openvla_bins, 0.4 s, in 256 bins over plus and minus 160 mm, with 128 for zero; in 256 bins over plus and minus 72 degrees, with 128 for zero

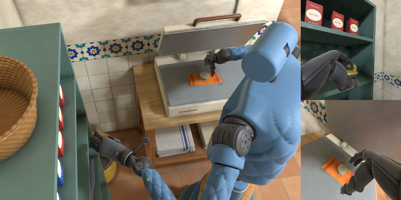R 349 -185 1791, 1 63 77, -17 -76 63, 76, tips 17 0 124, 28 92 125, 6 93 125, -17 93 121. L -187 146 1219, -40 -25 88, 84 29 46, 43, tips 17 -17 123, 26 -76 125, 6 -76 125, -15 -76 121. Camera 1431, -1 -63 -77

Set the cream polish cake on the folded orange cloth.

done
